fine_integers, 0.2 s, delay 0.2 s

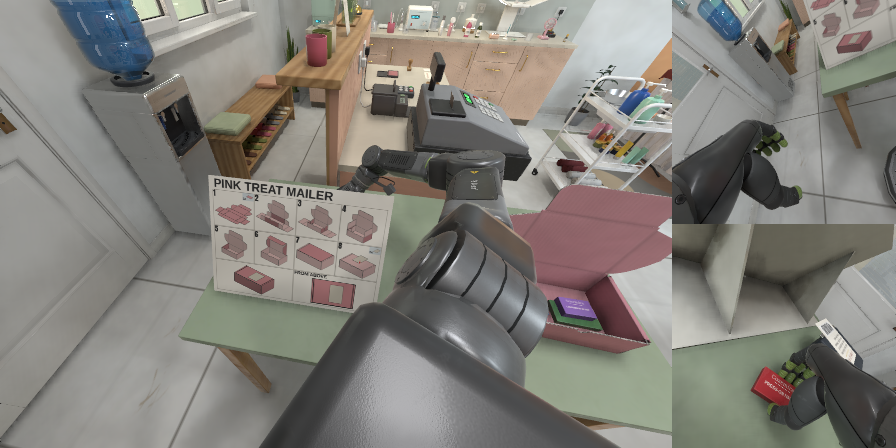R 354 -552 16, 2 3 -100, 48 88 4, 38, tips 16 17 125, 21 70 126, 4 71 126, -12 69 122, -27 76 110. L 360 224 162, 0 0 -100, -82 57 0, 61, tips 15 -9 124, 21 -85 126, 4 -85 126, -13 -85 121, -28 -88 109. Base. Head -54 46. Camera 48 -67 610, 39 -57 -73, -81 -58 2
35384,-55196,1616,7764,30323,522,3817,1563,1715,12451,2063,7004,12577,437,7061,12564,-1249,6921,12210,-2719,7631,10961,35951,22402,16177,-14507,27833,34,6082,1451,-898,12433,2138,-8451,12557,386,-8510,12560,-1259,-8515,12129,-2787,-8796,10914,0,0,0,-9493,8010

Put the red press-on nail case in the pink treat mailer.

35381,-55204,1598,7764,30323,520,2072,1565,3130,12240,2065,6540,12445,437,6706,12446,-1252,6670,12117,-2720,6684,10961,35955,22406,16175,-14510,27838,26,6110,1458,-906,12435,2136,-8436,12557,389,-8527,12562,-1256,-8492,12128,-2782,-8819,10904,2,-1,0,-9465,8012
